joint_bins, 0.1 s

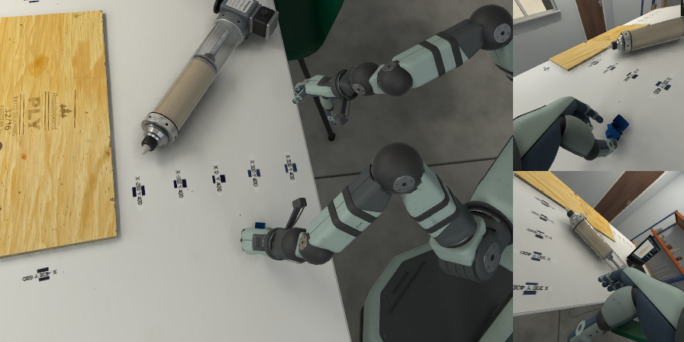R joints 138 -10 62 81 62 -16 2, 523 76 136, 0 0 -100, 100 0 0, 81, tips 13 -10 103, 18 89 104, 3 89 105, -11 90 102. L joints 147 10 -46 120 -44 2 14, 460 360 34, 12 -50 -86, -85 -50 17, 19, tips 13 -17 104, 13 -62 105, 5 -36 62, -8 -33 56. Torso joints 504. Camera 38 1114 1679, 27 -45 -85, -81 -58 5

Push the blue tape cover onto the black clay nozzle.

128 128 128 128 128 128 128 255 128 128 128 128 128 128 128 128 128 128 128 128 126 128 130 128 129 130 128 61 128 128 128 128 128 128 128 128 128 128 128 128 128
